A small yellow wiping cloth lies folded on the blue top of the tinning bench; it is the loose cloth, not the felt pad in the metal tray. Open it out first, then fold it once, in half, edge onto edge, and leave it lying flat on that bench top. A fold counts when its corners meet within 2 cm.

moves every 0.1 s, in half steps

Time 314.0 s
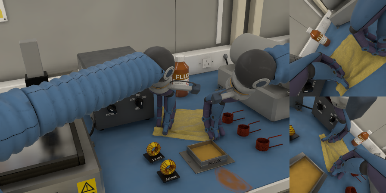C525 R543612421496600493461505592000t515540643i523547643m506544643r490542638e678542396 L511613436494600493478492403017t515486644i522454641m506454642r490456638e427555323

L499508502500500500500i501502501m500505500
Lt500499500i501502501
R499492502499502502500 L498504499i500499501m500499500
R501482506499504502500 L500498500506500499500t501489501i499502499m500502499
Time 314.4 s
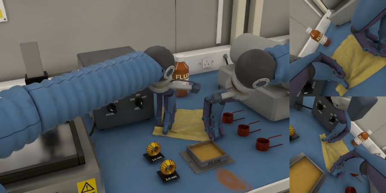C525 R543612421496600493461505592000t515540643i523547643m506544643r490542638e678542396 L511613437494600492478491403013t514487644i523459641m506458642r490458637e428554324

R503470513497508503500 L502492504507500501500t501479501i498506497m499504498
R503464518497510503500 L503484505510500501500t502473500i497509495m499507497
R504462527496512505500e498484499 L505480509510502501500t501477499i497510496m500506497
R506460534496512505500e501486498 L504478514510502501500t502479498i497511495
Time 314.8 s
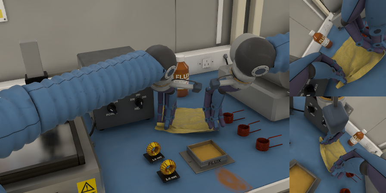C525 R543606425493599491468506594000t515540643i523547643m506544643r490542638e679539396 L511611439494600498477497403000t514473645i521459641m506461640r490458637e427554324

R509462536496514505500 L506476518513502500500i498512495
R509470539496514505500 L506482518513500500500
R508474540498514506500 L506482518510500501500t502478499
R508482540498512506500 L506486518510500501500t501478498i495509495
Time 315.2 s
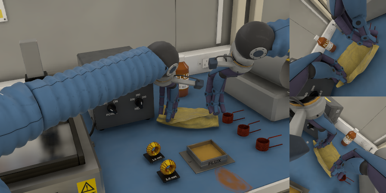C525 R545600433488599489476508597000t515540643i523547643m506544643r490542638e680538395 L513607443494600505477504403000t515473645i525461641m507461640r490458637e428554325

R505490528499508504500 L503492513
L502496504t501478498
L500496500503500500500i496510494
R500496497
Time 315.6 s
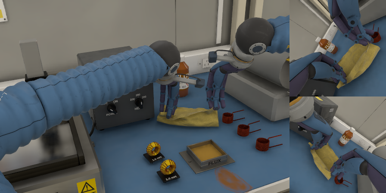C525 R546598438485598489480508598000t515540643i523547643m506544643r490542638e681538395 L514606446493599509477508403000t515472645i523460641m507461640r490458637e429554325

R500496497 L498498496
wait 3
R498498496
hold
hold
